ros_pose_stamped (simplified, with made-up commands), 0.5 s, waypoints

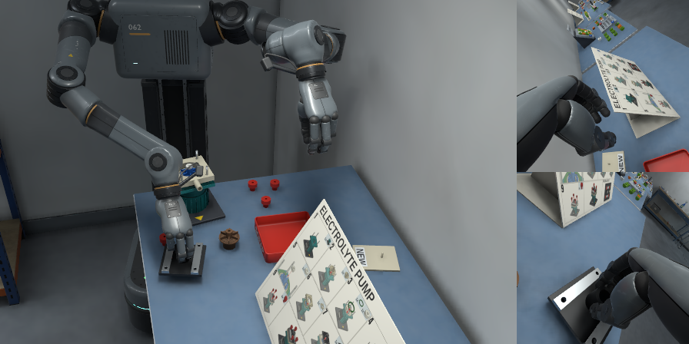R 675 105 65, -1 0 -100, 95 31 -1, 22, tips 17 27 123, 25 66 125, 6 66 125, -13 40 59. L 656 397 366, -1 0 -100, -94 -34 1, 24, tips 17 -26 124, 25 -67 124, 6 -67 124, -13 -41 66. Base. Camera 1760 263 1066, -82 1 -58, 0 100 2
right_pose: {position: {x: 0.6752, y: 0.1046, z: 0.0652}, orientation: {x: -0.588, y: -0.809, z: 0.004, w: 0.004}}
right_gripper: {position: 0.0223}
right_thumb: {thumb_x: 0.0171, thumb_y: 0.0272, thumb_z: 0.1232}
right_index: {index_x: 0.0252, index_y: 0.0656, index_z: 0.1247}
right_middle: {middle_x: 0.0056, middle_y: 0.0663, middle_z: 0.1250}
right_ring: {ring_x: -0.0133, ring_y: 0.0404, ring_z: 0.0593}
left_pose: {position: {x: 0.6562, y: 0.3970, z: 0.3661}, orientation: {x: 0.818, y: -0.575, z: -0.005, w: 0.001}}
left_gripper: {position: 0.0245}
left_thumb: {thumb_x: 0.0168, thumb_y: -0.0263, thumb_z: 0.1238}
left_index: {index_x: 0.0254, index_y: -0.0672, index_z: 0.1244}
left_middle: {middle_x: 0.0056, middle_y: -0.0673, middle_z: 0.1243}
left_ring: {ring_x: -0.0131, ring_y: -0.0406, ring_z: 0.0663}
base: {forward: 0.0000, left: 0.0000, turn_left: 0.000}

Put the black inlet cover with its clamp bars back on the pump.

right_pose: {position: {x: 0.6604, y: 0.1039, z: 0.1522}, orientation: {x: -0.545, y: -0.838, z: 0.003, w: 0.003}}
right_gripper: {position: 0.0072}
right_thumb: {thumb_x: 0.0201, thumb_y: 0.0577, thumb_z: 0.1117}
right_index: {index_x: 0.0242, index_y: 0.0501, index_z: 0.1196}
right_middle: {middle_x: 0.0056, middle_y: 0.0498, middle_z: 0.1180}
right_ring: {ring_x: -0.0133, ring_y: 0.0418, ring_z: 0.0571}
left_pose: {position: {x: 0.6553, y: 0.3969, z: 0.3667}, orientation: {x: 0.818, y: -0.575, z: -0.004, w: 0.000}}
left_thumb: {thumb_x: 0.0168, thumb_y: -0.0264, thumb_z: 0.1238}
left_index: {index_x: 0.0258, index_y: -0.0672, index_z: 0.1244}
left_ring: {ring_x: -0.0134, ring_y: -0.0407, ring_z: 0.0658}
